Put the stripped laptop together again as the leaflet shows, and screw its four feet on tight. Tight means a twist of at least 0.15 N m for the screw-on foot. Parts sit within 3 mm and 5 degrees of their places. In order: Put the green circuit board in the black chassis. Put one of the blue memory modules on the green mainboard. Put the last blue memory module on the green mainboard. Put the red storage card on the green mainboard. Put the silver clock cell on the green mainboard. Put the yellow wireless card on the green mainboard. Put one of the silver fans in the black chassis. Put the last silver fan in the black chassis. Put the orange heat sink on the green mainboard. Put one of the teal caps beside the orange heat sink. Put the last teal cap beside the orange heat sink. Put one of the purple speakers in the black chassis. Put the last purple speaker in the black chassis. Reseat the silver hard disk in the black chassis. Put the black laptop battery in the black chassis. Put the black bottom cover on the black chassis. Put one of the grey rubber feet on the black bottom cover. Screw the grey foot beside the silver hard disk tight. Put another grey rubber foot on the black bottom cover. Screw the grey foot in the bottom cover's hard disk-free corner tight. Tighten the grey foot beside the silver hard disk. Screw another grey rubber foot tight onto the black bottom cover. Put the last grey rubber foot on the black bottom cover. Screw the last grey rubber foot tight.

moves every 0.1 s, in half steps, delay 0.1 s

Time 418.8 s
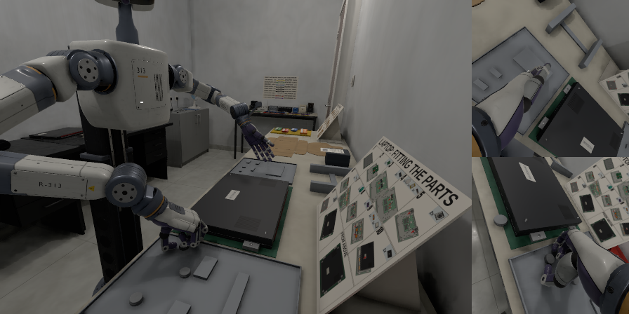C517 R468598367502600500594498535020t516522606i517572607m506543574r490540566l479539559e368529336 L525568489500550414430438464029t556396574i527357597m504346602r482355597l460377585e464515591

hold
hold
Rt501504500i500495500
hold
Rt501504500i501495500
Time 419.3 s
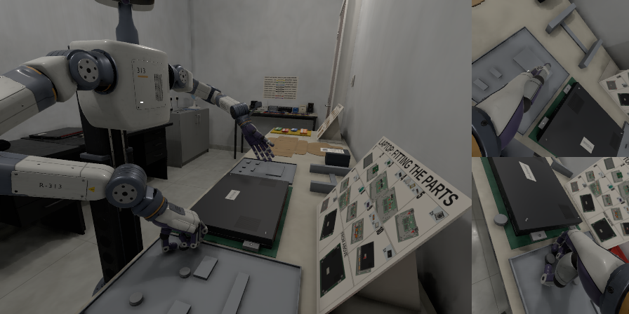C517 R468598367502600500594498535016t517525606i517568607m506543574r490540566l479539559e368529336 L525568489500550414430438464029t556396574i527357597m504346602r482355597l460377585e464515591

Ri500495500
Rt500502500i500495500
Rt500502500i501495500
Rt500503500i501495500
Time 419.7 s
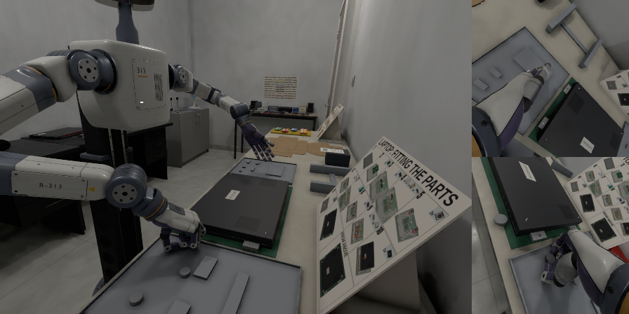C517 R468598367502600500594498535010t517528606i518563608m506543574r490540566l479539559e368529336 L525568489500550414430438464029t556396574i527357597m504346602r482355597l460377585e464515591

Rt500503500i500498500
Rt500501500i500499499
R500502500t500503499i500496498m500500498r500500498l500500498
Rt500503498i501495497m500500497r500500497
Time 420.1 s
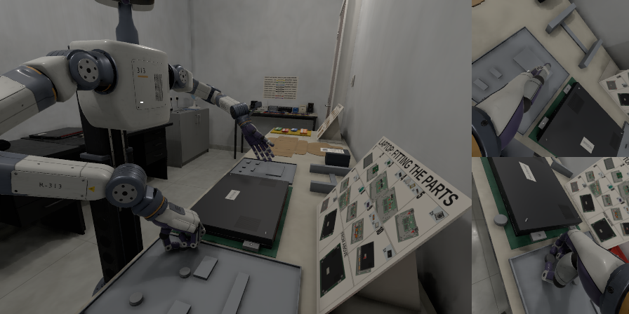C517 R468598367502600500594498535009t517529607i518563608m506543573r490540565l479539559e368529336 L525568489500550414430438464029t556396574i527357597m504346602r482355597l460377585e464515591

Rt500504498i501494497m500500497r500500497l501500497
Rm500500497r500500497
Rm500500497r500500497l501501498
Rm500500497r500500497l500500498
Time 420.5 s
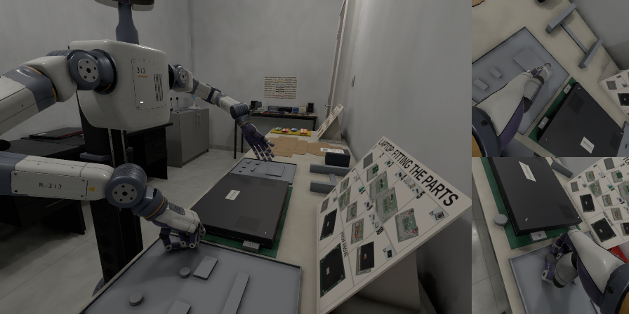C517 R468598367502600500594498535009t518529607i518563608m506543569r490540562l479540556e368529336 L525568489500550414430438464029t556396574i527357597m504346602r482355597l460377585e464515591

hold
R500498500m500500497r500500497l500500498
R500496500
R502490501m500500497r500501498l500501498
R502484501
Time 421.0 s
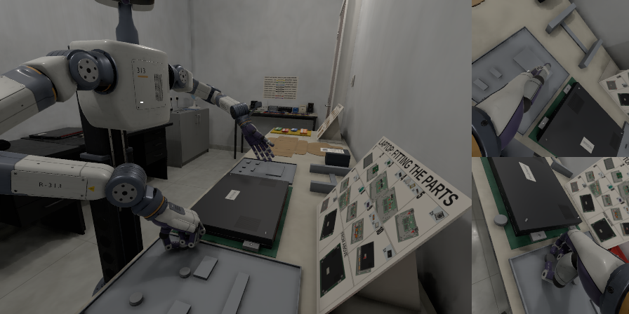C517 R468598367502600501594498535008t518529607i518563608m506543565r490540558l479540553e368529335 L525568489500550414430438464029t556396574i527357597m504346602r482355597l460377585e464515591

R503478500
R502480501m500501499r499501499l500501499
R500488500
R500496500
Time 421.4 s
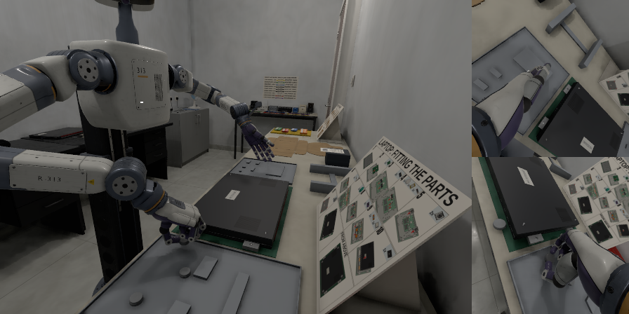C517 R468594367502600500594498535009t518530607i518563608m506544564r490541557l478541552e368527334 L525568489500550414430438464029t556396574i527357597m504346602r482355597l460377585e464515591

Rm500501499r500501499
hold
hold
R502482510
R505464525500498500500
